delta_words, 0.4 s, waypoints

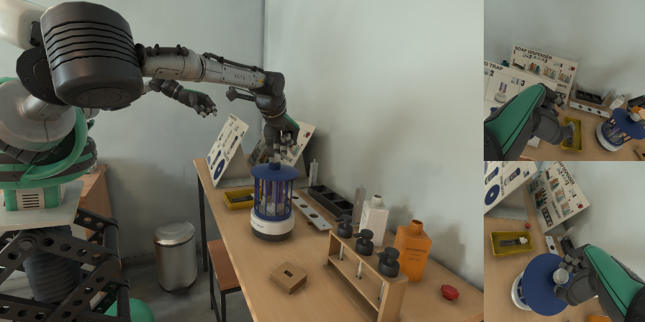R 93 201 652, 0 100 -1, 52 1 85, 32, tips 15 24 124, 24 72 125, 6 71 124, -10 40 60, -22 40 54. L -120 116 907, 52 64 -57, -75 0 -67, 17, tips 15 -25 124, 16 -69 125, 7 -43 74, -10 -40 66, -22 -39 60. Camera 442, 0 31 95, 100 0 0

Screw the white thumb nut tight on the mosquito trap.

R right 0 tipaway 1 ccw 49 open 4t500497500i500501500m501501501r500500504l500500505 L right 0 close 1t500499500i500500500m499500500r500500499l500501499
